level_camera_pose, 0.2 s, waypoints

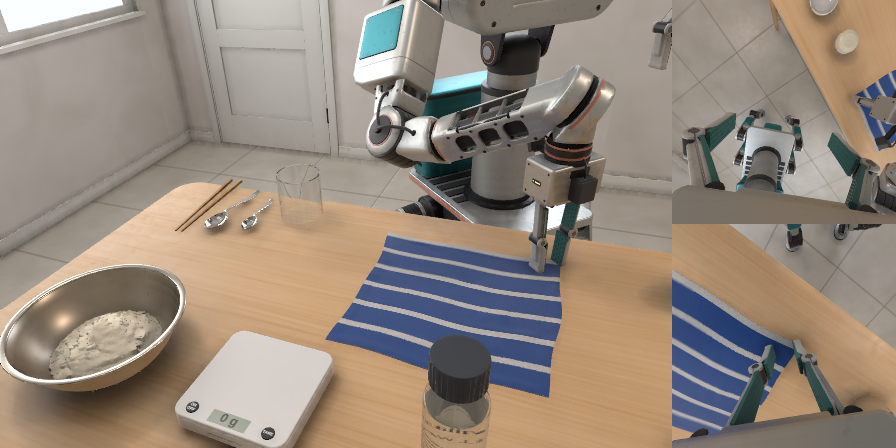R 318 514 708, 0 100 0, 93 0 37, 32. L 565 250 862, 0 100 0, -93 0 -37, 144. Camera 534, -3 52 86, 100 7 0
R579628427500600500593500537032 L641563466500600500407500463144

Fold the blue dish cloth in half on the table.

R581630428500600500593500537022 L641562465
